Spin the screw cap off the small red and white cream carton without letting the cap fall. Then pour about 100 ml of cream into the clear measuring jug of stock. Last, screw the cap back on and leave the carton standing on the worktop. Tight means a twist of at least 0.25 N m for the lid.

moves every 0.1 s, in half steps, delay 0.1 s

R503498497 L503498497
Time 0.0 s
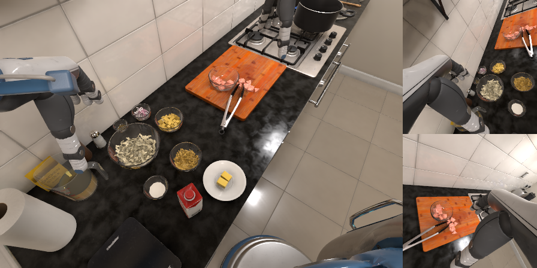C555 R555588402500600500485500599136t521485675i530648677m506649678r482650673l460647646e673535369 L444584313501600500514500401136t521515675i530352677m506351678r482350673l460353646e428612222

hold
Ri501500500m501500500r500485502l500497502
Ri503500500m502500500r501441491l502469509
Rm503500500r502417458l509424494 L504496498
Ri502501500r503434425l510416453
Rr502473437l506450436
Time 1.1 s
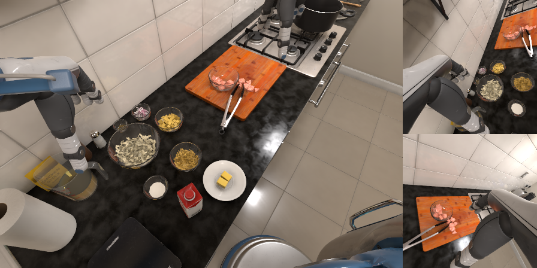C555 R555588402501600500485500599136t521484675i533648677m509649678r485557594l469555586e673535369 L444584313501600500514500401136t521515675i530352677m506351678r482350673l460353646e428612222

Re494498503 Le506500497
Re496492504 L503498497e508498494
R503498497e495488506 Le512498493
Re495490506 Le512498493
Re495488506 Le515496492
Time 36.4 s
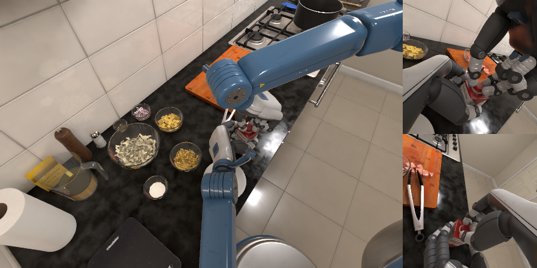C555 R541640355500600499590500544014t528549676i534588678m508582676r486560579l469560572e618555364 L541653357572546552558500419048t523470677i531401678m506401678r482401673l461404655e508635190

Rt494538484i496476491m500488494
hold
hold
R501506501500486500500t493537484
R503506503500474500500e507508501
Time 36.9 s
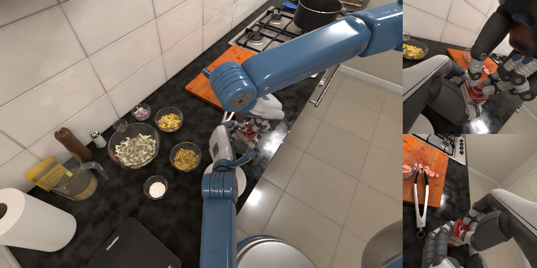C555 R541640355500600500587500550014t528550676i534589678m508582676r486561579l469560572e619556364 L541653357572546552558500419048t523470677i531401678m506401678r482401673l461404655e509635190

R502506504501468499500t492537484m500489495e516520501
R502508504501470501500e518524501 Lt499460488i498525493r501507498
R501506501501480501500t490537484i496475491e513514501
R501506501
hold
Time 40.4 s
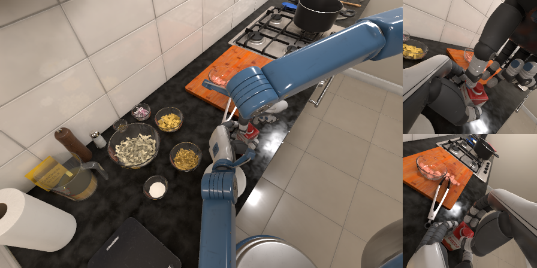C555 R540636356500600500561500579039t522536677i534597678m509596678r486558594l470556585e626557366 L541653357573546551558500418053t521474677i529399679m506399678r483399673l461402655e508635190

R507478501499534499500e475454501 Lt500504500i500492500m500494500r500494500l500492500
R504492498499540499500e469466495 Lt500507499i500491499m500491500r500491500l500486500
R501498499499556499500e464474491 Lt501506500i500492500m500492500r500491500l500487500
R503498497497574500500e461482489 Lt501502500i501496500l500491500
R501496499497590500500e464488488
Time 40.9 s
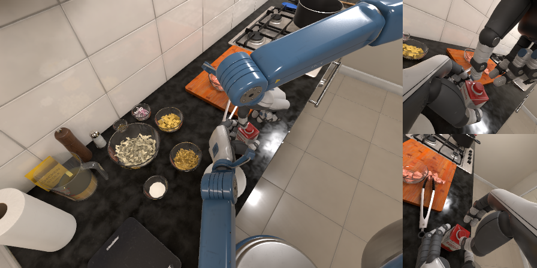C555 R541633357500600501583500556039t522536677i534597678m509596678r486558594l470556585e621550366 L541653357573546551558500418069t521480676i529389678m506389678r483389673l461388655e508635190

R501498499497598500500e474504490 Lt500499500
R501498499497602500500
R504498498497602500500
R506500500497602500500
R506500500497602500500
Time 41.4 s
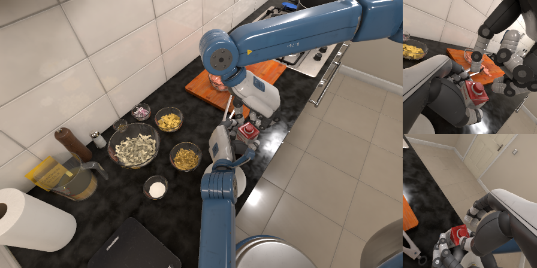C555 R541632357500600501597500476039t522536677i534597678m509596678r486558594l470556585e617552364 L541653357573546551558500418070t521480676i530388678m506388678r483387673l461384655e508635190

R504500498499604501500
R504498498499604501500
R504500498497602503500
R506498500496602504500
R506500500497604506500
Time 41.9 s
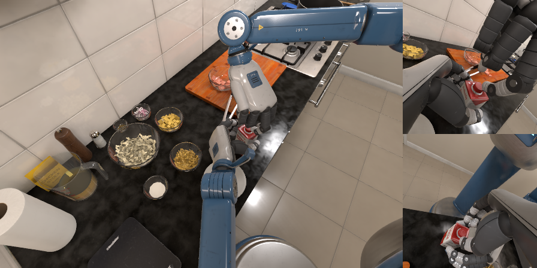C555 R541633357502600501533501406039t522536677i534597678m509596678r486558594l470556585e635563367 L541653357573546551558500418070t521480676i530388678m506388678r483387673l461384655e508635190

R506498500499604504500
R504498498499604504500
R503496500499602504500
R503498497499600507500
R503498497499594507500e603500498
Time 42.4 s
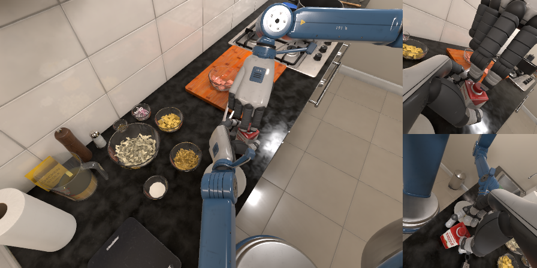C555 R541633357503600501447502415039t522536677i534597678m509596678r486558594l470556585e662567369 L541653357573546551558500418070t521480676i530388678m506388678r483387673l461384655e507635189

R504498496499576507500
R503496497500554506500
R503498497500530506500
hold
hold
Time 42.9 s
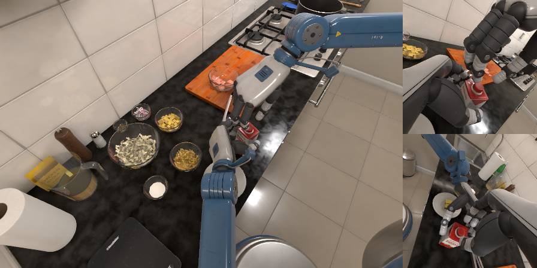C555 R541632357501600500412501452039t522536677i534597678m509596678r486558594l470556585e674566369 L541653357573546551558500418070t521480676i530388678m506388678r483387673l461384655e507635190

hold
R503498497
Lt500498500i500502500m500502500r500502500l500501500
R501504496 L504498496t500495500i500506500m500505500r500505500l500504500
R503510494 L503498494t500495500m500505500
R503514494e497502500 L503498494t500496500i500506500m500505500r500505500l500504500
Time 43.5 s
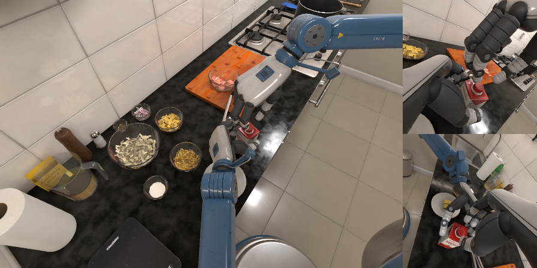C555 R541633357500600500412500452039t522536677i534597678m509596678r486558594l470556585e675567368 L541653356573546551558500418064t521477677i530392678m506391678r483390673l461387655e508635189

R503512494 Lt500496500i500506500m500505500r500505500l500504500
R503512497 Lt500496500i500506500m500505500r500505500l500504500
R503516497 Lt500496500i500506500m500505500r500505500l500504500
R504518498 Lt500501500i500501500m500505500r500505500l500504500
R503518497 Lt500494499i500505499m500502499r500506500l500506500
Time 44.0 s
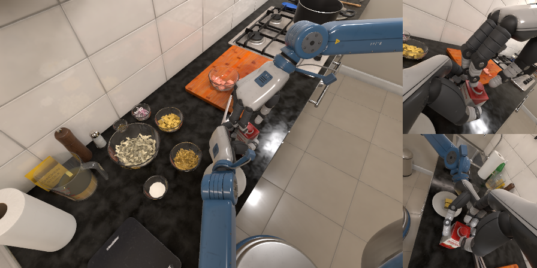C555 R541637356500600500412500452039t522536677i534597678m509596678r486558594l470556585e675567368 L541653356573546552558500418053t521472677i530399679m506398678r483397673l461392655e508635189

R503514497 Lt501477495i499512497m500504498r500502499l500508500
R501512499 Lt503462490i499519495m500508497r500504499
R501510499 Lt503459488i499522494m500509497r500505499
R501508499 Lt503459488i499524493m500511497r500505499
R503504497 Ll500502500
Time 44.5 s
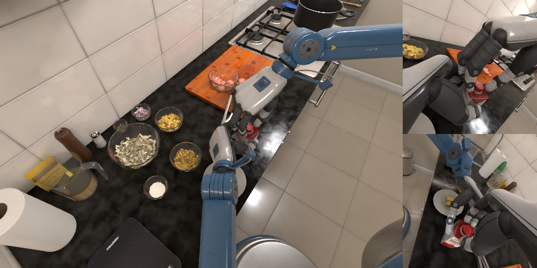C555 R541641356500600500412500452039t522536677i534597678m509596678r486558594l470556585e674570368 L541653356573546551558500418048t522469676i530400678m505400677r482400673l460401655e508635189

R504502498 Lr500505499
Lm501511497
hold
hold
R503494500m500501501
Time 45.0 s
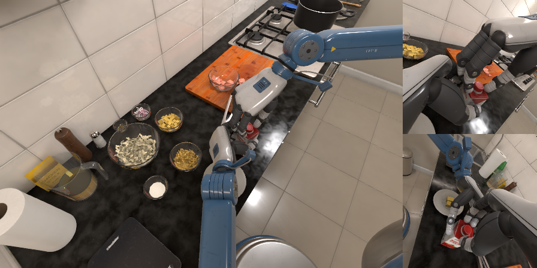C555 R541641356499600500412499452039t522536677i534597678m509596678r486558594l470556585e674570367 L541653356573546551558500418048t522469676i529401678m506400678r482400673l460403655e507635189

R504488498t500501500i500498500m500499501
R504488496t500505500i500495500m500495500
R504494493i500495500m500494499
Rt500505500i500494500m500494500
R501500496t500504500i500494500m500495500
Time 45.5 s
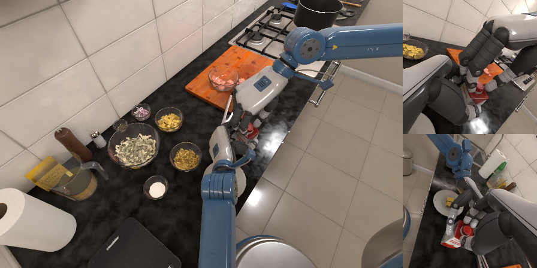C555 R541640355500600500412500452029t522540677i534592678m509591678r486558594l470556585e675569368 L541653356573546551558500418048t522469676i529401678m506400678r482400673l460403655e508635189

R503500497t499504500i500494500m500495500
R503502497t499504500i500494500m500494500
Rt500499500i500494500m500499500
Rt500501500i500499500m500499500 Lt502460488r501505499
R503502500500494500500t501516495i499494497m499493496r500500498l500500498
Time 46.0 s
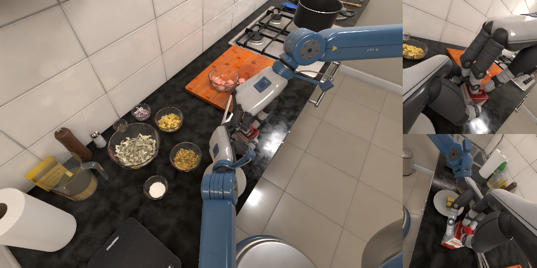C555 R541641355500600500412500452020t521543677i534584679m509586679r486558594l470556585e675570368 L541653356573546552558500418048t522469676i529401678m506400678r482400673l460403655e508635189

R503502500500484500500t503532489i497487494m499485493r500500496l501500496
R503500500500474500500t504537486i497483493m499482492r500500496
R501500499500468500500t503539485i496481493m499481492r500500496l501501496
R501500499500470500500t502538485r500500496l501501496
R501500499501474499500r500500496
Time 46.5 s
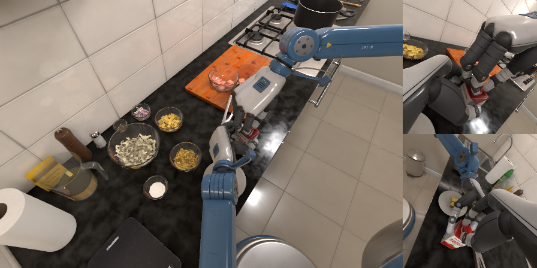C555 R541641356499600500423499437015t524547676i534584678m508583677r486557588l470557580e670571368 L541653356572546552558500418048t522470676i529401678m506400678r482400673l460403655e508635189

R501500499501484499500i496479492m500483492r499501496l500501497
Rt500537484r499501496l500501497
hold
Rt498537484r500501497l500501497
hold
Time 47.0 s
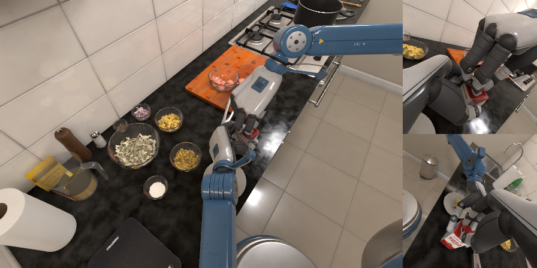C555 R541641356500600500429500430015t525547676i534584678m508583677r486558583l470558575e668570368 L541653356572546552558500419048t522470676i529401678m506400678r482400673l460403655e508635189

R503500497500494500500
R503500497500482500500t497537485r500502498l500501499
R503500497500474500500
R503500497501470499500
R501500496501476499500 Lt501460488i500523494m500510497r500505499
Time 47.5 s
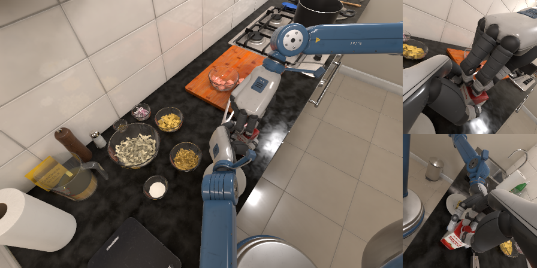C555 R541641356499600500436499423014t526547676i534584678m508583677r486560580l469560573e665571368 L541653356572546552558500419048t522470676i529401678m506400677r483401673l460403655e508635189

Rt494537484m500484492r499501499
R504500496499494499500
Rt492537485
R503500497500498500500
R503500497501496499500t491537485
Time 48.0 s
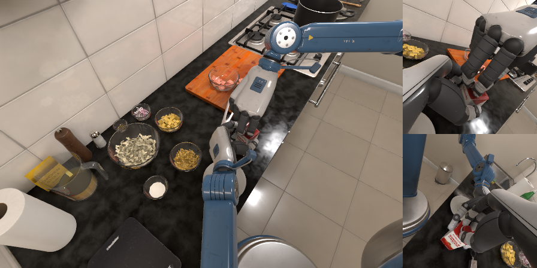C555 R541641355500600500444499417014t528547676i534584678m508583677r485561579l469560572e662571368 L541653356572546552559501419048t522470676i530401678m505401677r482401672l460403655e509635189

R504500496501486499500
R504500496500476500500t490537484m500485493
R504500496500470500500
R506500497500470500500t489537484
R504500496501478499500 Lt500458488m501509498
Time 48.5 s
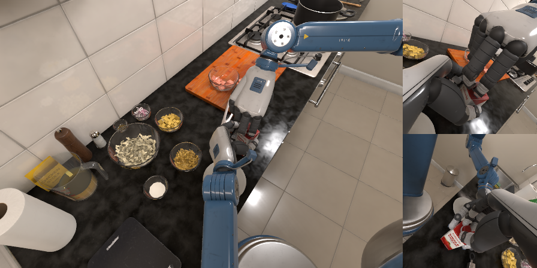C555 R541641355499600500455499411014t527547676i534584678m508582677r485561579l469560572e659570368 L541653356572546552559501419048t522471676i530402678m505401677r482401672l460403655e510635188

Rt487537484m500487494
hold
R506500497
hold
R504500496500492500500t491536484i496480492m500484492
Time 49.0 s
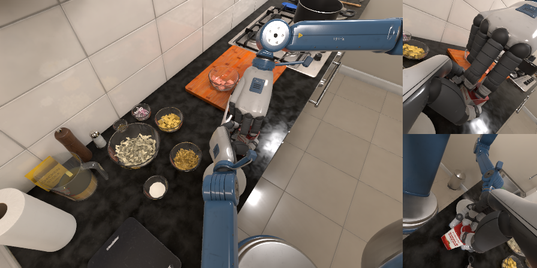C555 R542641355500600500463500407015t521547676i534583678m508584678r485561579l469560572e656570368 L541653356572546552559500419048t522471677i530402678m506401677r482401672l460403655e509635189

R503500497500482500500
R501500499500474500500t506535486i497486494m499479490
R501500499501470499500t511535487
R501500499501476499500
R501500499501486499500t512535487i497488495
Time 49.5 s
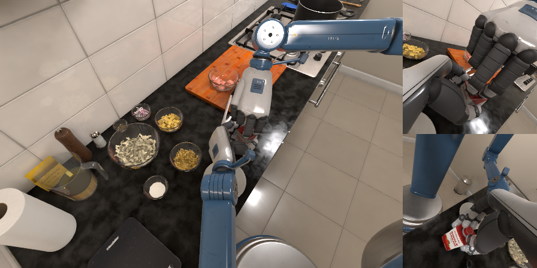C555 R542641355499600499478499403013t508548674i534578676m508587678r485561579l469560572e652569368 L541653356573545552558500419048t522470677i530402678m506401678r482401673l460403655e508635189

Lt500459487i499522494m500509497r501506498
Rt512536486
hold
R500500497501498499500t513534487m500482492
R499498499501486499500t512527491i497491496m500485494
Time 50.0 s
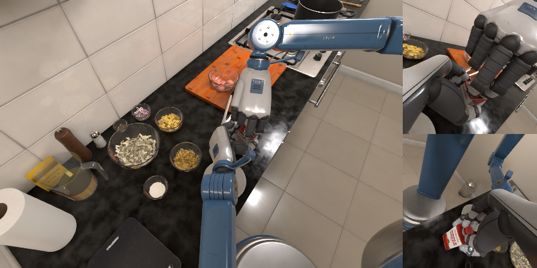C555 R542641355500600499484499401013t511548675i534579677m508586678r485561579l469560572e649569368 L541653356573545552558500418048t521470677i530402678m506401678r483401672l460403655e508635189

R496498502501468499500t511522493i498493497m500488495 L503498500
R496498502501446501500t510519495i498493498m500489496
R497498500501430501500t507516496m500491497
R500498497501416499500t504514496i497491497
R500498497503406497500t500510498i498493498m500494498
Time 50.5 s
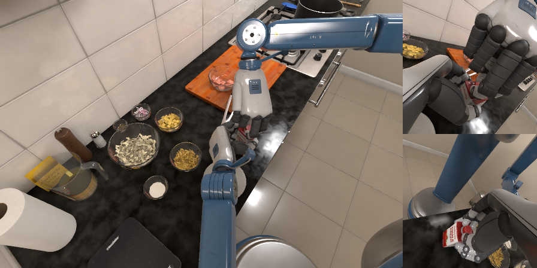C555 R542641356498600499524499403017t521546676i534583678m509585678r485561579l469560572e634565367 L541653356573545551558500418048t521470676i530401678m506400678r483401672l460403655e508635189

R499498499503400497500t499511497
R499498499504400498500
R500498500506400497500
R501498499506400497500
R500498497504400498500e461482489
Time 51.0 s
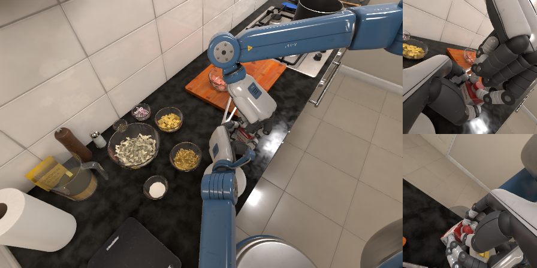C555 R541641356499600499590501456017t521545676i534584678m509585678r485561579l469560572e618556364 L541653356573546552558500418048t521470676i530401678m506400678r483400672l460403655e508635189

R499498499504402498500e480496492
R500498497504402498500e494500497
R500498497504402498500e510498504
R500498497503400500500e523506508
R500498497503400500500e540522510
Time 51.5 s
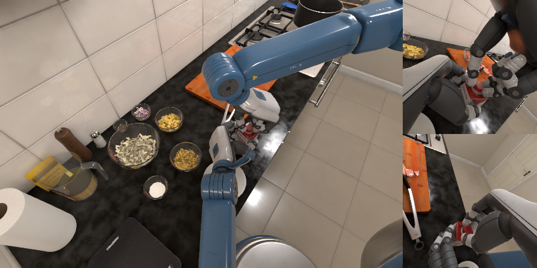C555 R541640356500600499595501531017t521545676i534584678m509585678r485561579l469560572e618555364 L541653356573546551558500418048t521470676i530401678m506400678r483400672l460403655e508635189

R500498497504400501500e557536512
R500498497503402503500e574540515
R501498499503402503500e576504522
R501498499504402504500
R501496496503400506500e583438531
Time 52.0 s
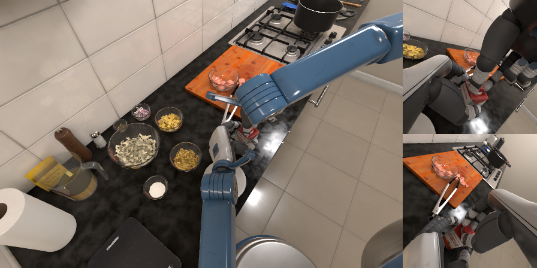C555 R541640356502600499529500596017t520545676i534583678m509585678r485561579l469560572e635557369 L541653356573546551558500418048t521469676i530401678m506400678r483400672l460403655e508635189

R501496496502400504500e594454525
R503496497500400503500
R504496498499402504500
R504496498497404506500
R504496498497410506500
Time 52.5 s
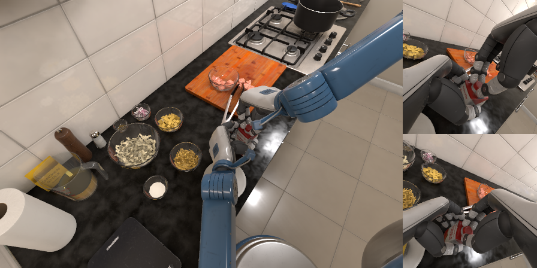C555 R541640356502600501453500588017t520545676i534582678m509585678r485561579l469560572e652545373 L541653356573546551558500418048t521469676i530401678m506400678r483400672l460403655e508635189

R504496498497426506500
R501496499497446506500t502512497m500495498 Lt502460488r500505499
R501496499499472504500
R503496500499490504500
hold
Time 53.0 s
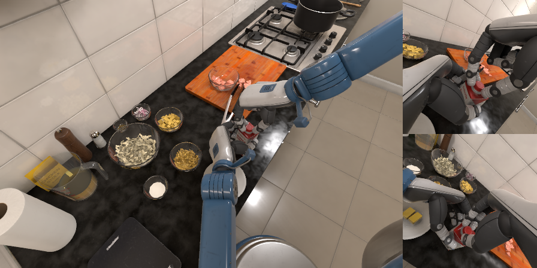C555 R541640355501600501413501550017t521544677i534582678m509585678r485561579l469560572e664534374 L541653356573546551558500418048t521469676i530401678m506400678r482400673l460403655e508635189

Rt501509498i499496498m500497499
hold
R500496497
R500492497
R503484497
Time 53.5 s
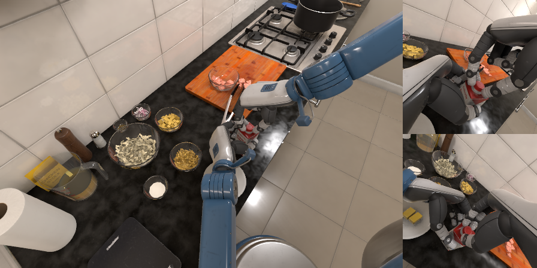C555 R541640356500600500413500549018t521544677i534583677m509585678r485561579l469560572e666535374 L541653356573546551558500418048t521469676i530401678m506400678r482400673l460403655e508635189

R503472497t502511498
R508462500t502510498
R518454501t501509498
R543458504 L501492499
R574468509 L500484500500498500500
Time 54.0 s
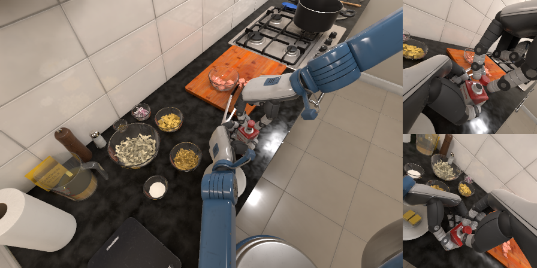C555 R543632356499600500413499549018t521545677i534583678m509586678r485561579l469560572e670528374 L541653356573546551558500418048t521469676i530401678m506400678r482400673l460403655e508635189

R599482514t501510497i498494498m500496498 L492464503500496500500
R612490515t501511497m500495498 L483444509500492500500
R615494515t501513496i498493498m500494498 L467428515501488501500
R614494513e608474467 L452422519500482500500
R598494512t501512497 L436426522500476500500e529522536
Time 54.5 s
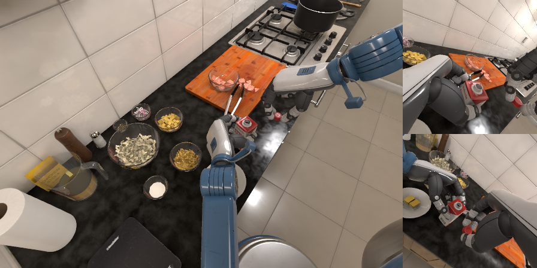C555 R568628359499600501413498549018t521545676i533584678m509586678r485561579l469560572e698523368 L536642359569546556563500422048t521469676i530401678m506400678r482400673l460403655e515638192

R571494509 L427438522500472500500e505514532
R543498504 L419450522501466501500e500512533
L412458521501462501500e504514534
Rt501511497i499494498m500495498 L410464520501460501500e501516537
Rt501508498i499495499m500496499 L412466521500460500500e487512543
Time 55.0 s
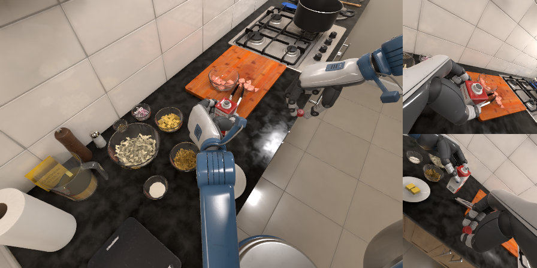C555 R581628361499600500413499549018t521545677i533583678m509585678r485561579l469560572e708521364 L515629365551546573582500442048t521469676i530401678m506400678r482400673l460403655e515641199

R500500497500500497500 L413466520501460501500e485512546
Rm500496498 L416468514501460501500e490512546
L418474500500458503500e504514542
R503496497 L422478487497458503500e508512535
L427484476496460504500e498506526
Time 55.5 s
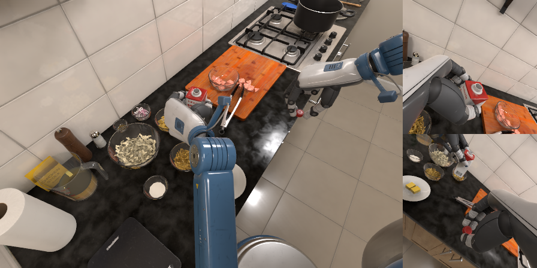C555 R581628361500600500413500549018t521545677i533584678m509585678r485561579l469560572e707520364 L494622370527546585595500469048t521469676i530401678m506400678r482400673l460403655e513642206

L430488470496460504500e489504520
L428490466496460504500e489504520
L429492464496460504500e488504524
L429492464496460504500e505510532
L429492464495460506500e513512539
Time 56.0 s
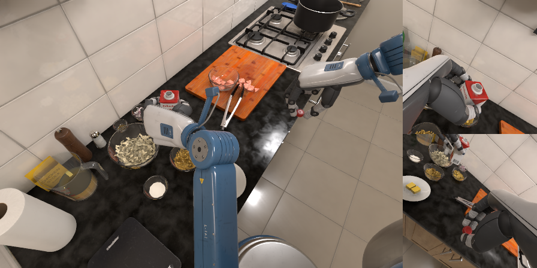C555 R581628361500600500413500549018t521545677i533584678m509585678r485561579l469560572e708520364 L472620362493549587600503506048t521469676i530401678m506400678r482400673l460403655e512643211

L431492465495460506500e490508543
L434490465495460506500e483506547
L435490464493460504500t503460488r501506498e498510555
L442490462490460502500e504510564
L449490461487460499500e491506565
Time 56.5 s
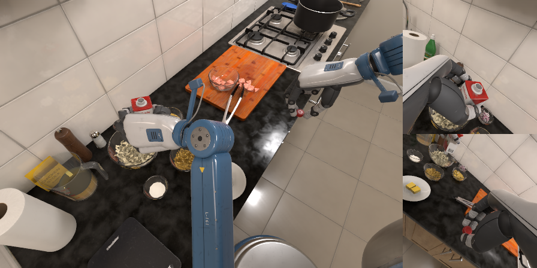C555 R581628361500600500413500549018t521545677i533584678m509585678r485561579l469560572e708520364 L455619354466552579593507536048t521469676i530401678m506400678r482400672l460403655e511645218

L455488458484462499500e489506567
L458486458483462501500e497508571
L459486456483464501500e500506574
L460486457482464499500e495502572
L458486458483462498500e490498573
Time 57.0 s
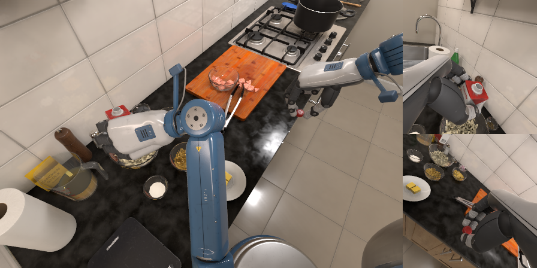C555 R581628361500600500413500549018t521545677i533584678m509585678r485561579l469560572e708520364 L441617341443561555576514564048t521469676i530401678m506400678r483400672l460403655e511647235

L459488459483462498500e484496570
L458488458482462499500
L456486459482464499500e494496568
L456486459482464499500e514496576
L456488459483462498500e524496580
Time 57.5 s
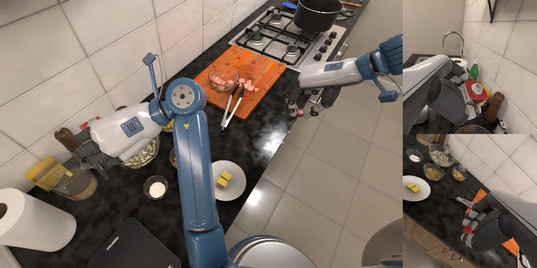C555 R581628361500600500413500549018t521545677i533584678m509585678r485561579l469560572e708520364 L430615330432567528555522580048t521470676i530401678m506400678r483400672l460403655e508646247

L459490459483462498500e533494585
L461492463481466496500e535492588
L464496466477468492500e528488587
L465498467476470488500e515482583
L464500469475472485500e508478579
